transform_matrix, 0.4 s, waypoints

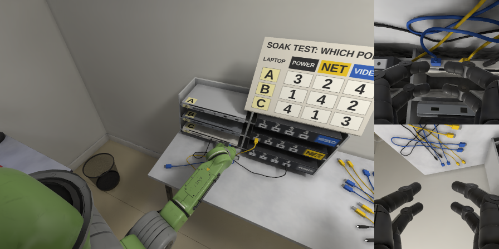R 498 -519 1110, 70 -26 -66, 34 94 0, 45, tips 18 -30 146, 18 31 146, -18 31 146, -18 -31 147. L 679 72 873, 80 -4 -60, 4 100 -1, 18, tips 19 17 131, 18 -17 130, -18 -17 131, -18 17 131. Base. Head 25 41. Camera 109 34 1504, 68 32 -66, 42 -91 0
right matrix: -0.626 0.339 0.703 0.498 0.223 0.941 -0.256 -0.519 -0.748 -0.004 -0.664 1.110; gripper: 0.045; thumb: 0.018 -0.030 0.146; index: 0.018 0.031 0.146; middle: -0.018 0.031 0.146; ring: -0.018 -0.031 0.147
left matrix: -0.596 0.042 0.802 0.679 0.019 0.999 -0.038 0.072 -0.803 -0.007 -0.596 0.873; gripper: 0.018; thumb: 0.019 0.017 0.131; index: 0.018 -0.017 0.130; middle: -0.018 -0.017 0.131; ring: -0.018 0.017 0.131
base: 0.000 0.000 0.000
head: 0.433 0.722

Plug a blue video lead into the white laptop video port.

right matrix: -0.626 0.339 0.703 0.498 0.223 0.941 -0.255 -0.519 -0.748 -0.003 -0.664 1.110; thumb: 0.018 -0.030 0.147; index: 0.018 0.030 0.146; ring: -0.018 -0.030 0.147
left matrix: -0.666 0.042 0.745 0.647 0.027 0.999 -0.032 0.073 -0.745 -0.001 -0.667 0.891; gripper: 0.017; thumb: 0.019 0.017 0.130; index: 0.018 -0.016 0.131
